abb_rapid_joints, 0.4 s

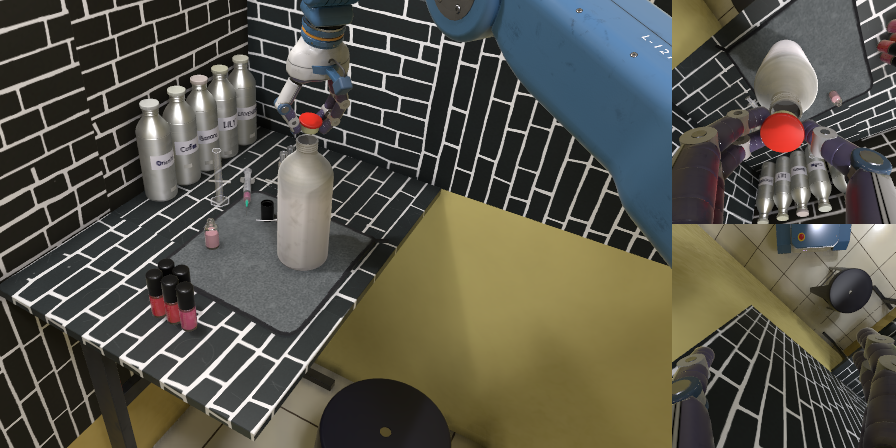R joints 158 0 92 0 -65 -90, 549 -225 443, 0 0 -100, 0 100 0, 126, tips 0 -75 146, 12 74 147, -12 74 147. L joints 113 12 41 -5 -59 -88, 750 350 279, 19 3 -98, -19 98 0, 26, tips 0 23 146, 12 -21 147, -12 -20 146. Torso joints 842. Camera -39 563 703, 75 -26 -61, -28 -96 7
T_ROB_R: MoveAbsJ [157.8,0.0,92.1,0.0,-64.7,-90.0], vmax, fine, tool0;
T_ROB_R: g_MoveTo 126.1;
T_ROB_R: Set_thumb [0.0,-74.9,145.6];
T_ROB_R: Set_index [11.5,73.6,146.7];
T_ROB_R: Set_middle [-11.5,73.6,146.7];
T_ROB_L: MoveAbsJ [112.5,11.6,41.2,-4.7,-58.6,-88.3], vmax, fine, tool0;
T_ROB_L: g_MoveTo 26.0;
T_ROB_L: Set_thumb [0.0,22.6,145.8];
T_ROB_L: Set_index [11.5,-20.7,147.0];
T_ROB_L: Set_middle [-11.5,-20.3,146.3];
Set_torso [842.3];

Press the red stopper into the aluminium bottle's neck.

T_ROB_R: MoveAbsJ [157.7,0.0,92.1,0.0,-64.8,-90.0], vmax, fine, tool0;
T_ROB_L: MoveAbsJ [112.3,11.6,40.4,-4.6,-58.8,-88.4], vmax, fine, tool0;
T_ROB_L: g_MoveTo 24.3;
T_ROB_L: Set_thumb [0.0,20.8,145.2];
T_ROB_L: Set_index [11.5,-19.3,146.7];
T_ROB_L: Set_middle [-11.5,-19.8,146.0];
